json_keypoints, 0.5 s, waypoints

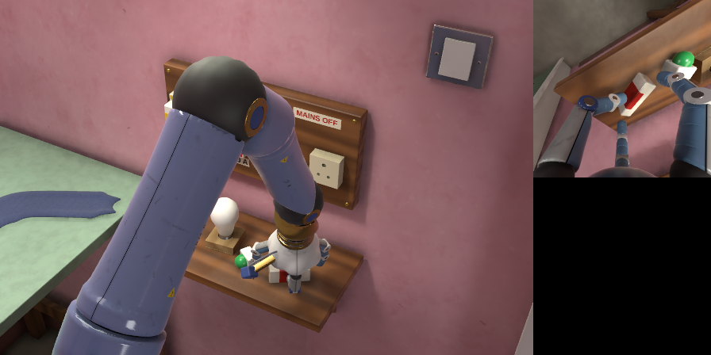R 552 -16 833, 27 14 -95, 83 47 31, 67, tips 0 -1 143, 53 31 146, -53 30 147. Camera -210 -335 1672, 72 35 -60, 43 -90 0
{"arm": {"points": [519.5, -33.2, 947.6, 516.5, -36.4, 820.1, 588.0, 4.4, 846.8], "thumb": [0.0, -1.0, 142.5], "index": [53.4, 30.6, 146.3], "middle": [-53.2, 30.4, 146.7]}}

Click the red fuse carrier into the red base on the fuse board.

{"arm": {"points": [521.7, -31.5, 928.4, 519.1, -35.1, 800.9, 590.3, 5.8, 827.5], "thumb": [0.0, -1.3, 142.0], "middle": [-53.8, 30.2, 146.5]}}
